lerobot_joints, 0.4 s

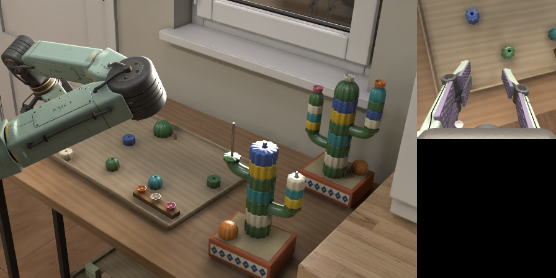R joints 43 110 -77 139 -93 94 -67, 593 125 123, 44 -13 -89, -27 -96 1, 49. Torso joints 584. Base. Camera -208 -955 860, 67 54 -50, 64 -77 3
{"j1.pos": 42.6, "j2.pos": 110.0, "j3.pos": -77.4, "j4.pos": 138.8, "j5.pos": -92.5, "j6.pos": 94.4, "j7.pos": -66.7, "grip.pos": 40, "t1.pos": 583.6, "forward.pos": 0.0, "left.pos": 0.0, "turn_left.pos": 0.0}

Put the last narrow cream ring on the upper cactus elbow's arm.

{"j1.pos": 30.3, "j2.pos": 110.3, "j3.pos": -86.0, "j4.pos": 137.6, "j5.pos": -99.4, "j6.pos": 92.8, "j7.pos": -59.6, "grip.pos": 40, "t1.pos": 582.3, "forward.pos": -0.1, "left.pos": 0.0, "turn_left.pos": 0.0}
